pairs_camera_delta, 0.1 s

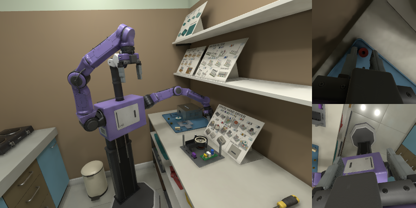R -126 -133 737, 9 95 30, -71 27 -65, 94. L 552 170 1422, 28 96 8, -72 27 -64, 30. Base. Camera 682, -8 -95 -30

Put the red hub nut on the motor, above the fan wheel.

R: position x=+0 y=+0 z=+0 rotation rx=+0.0 ry=+0.0 rz=-0.1 | L: position x=+2 y=+21 z=+7 rotation rx=+0.0 ry=-0.1 rz=-0.2 | base forward=+0 left=+0 turn_left=+0.0
